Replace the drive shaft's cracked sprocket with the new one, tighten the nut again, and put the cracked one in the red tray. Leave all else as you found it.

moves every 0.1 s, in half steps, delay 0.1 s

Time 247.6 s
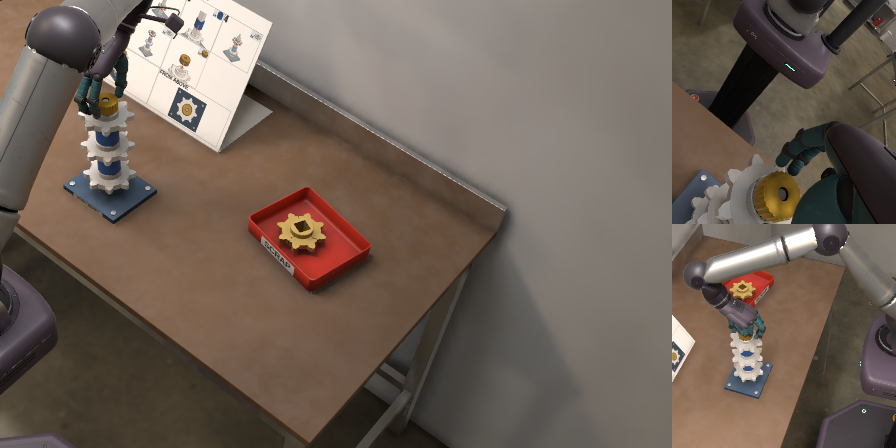C547 R435772564500600500453499412054t515512624i524582625m506581625r490540566l479539559e433698507

R501498498501498498500t500505500i500495500m500495500
Rt500505500
Rt500504500i500495500m500495500
Rt500504500i500495500m500495500
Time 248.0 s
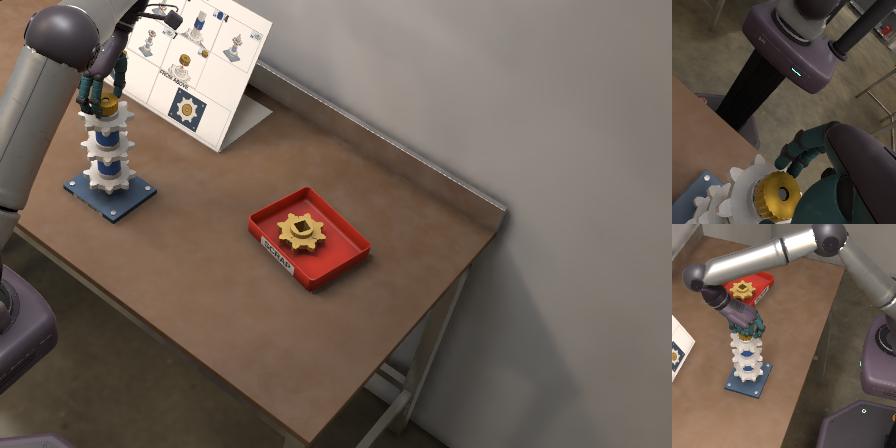C547 R435772564500600500453500412045t515517624i524577625m506577625r490540566l479539559e433698507

Rm500495500
Rt500503500i500496500m500495500
Rt500499500i500496500m500501500
Ri500496500m500501500
Rt500509499m500495499
Rt501521496i499491498m499489497r500500497l500500498
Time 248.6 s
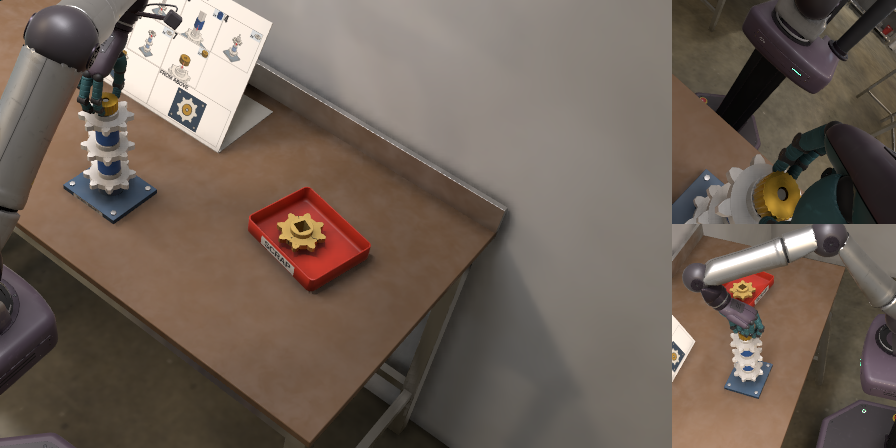C547 R435772564500600500453500412040t515518624i524572625m507574625r490540566l479539559e433698507

Rl501500497
Rt502522494i499489497m499488496
Rt502522494m500488496r500500497l501501498
Rt502524494i498488497m500486496l500500498
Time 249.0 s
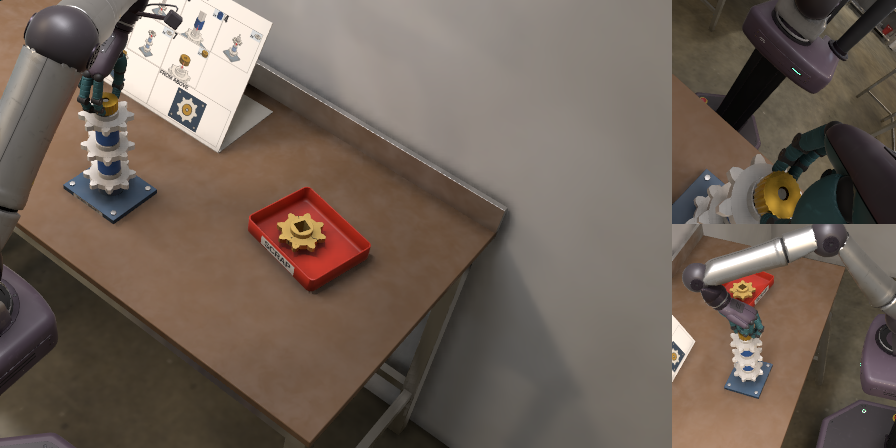C547 R435772564500600500453500412036t515521624i524571625m506573625r490540562l479540556e433698507

Rr500500497l500500498
Rr500500497l500500498
hold
Rr500501497l500501498
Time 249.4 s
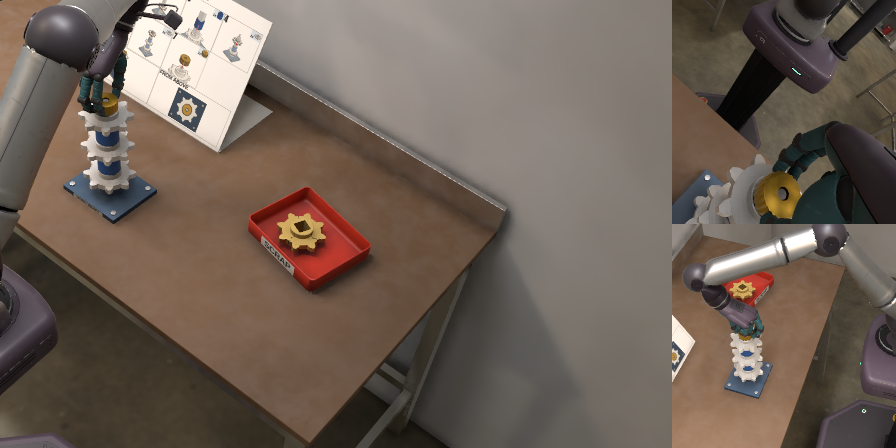C547 R435772564500600500453500412036t515521624i523571625m506572625r491540559l479540554e433698507

R500500497500506500500
R500500497500526500500
R500500497500548500500t502526492i499487497m500486495r499501499l500501499
R502500497500564500500t502530491i499485497m500484495l500501499
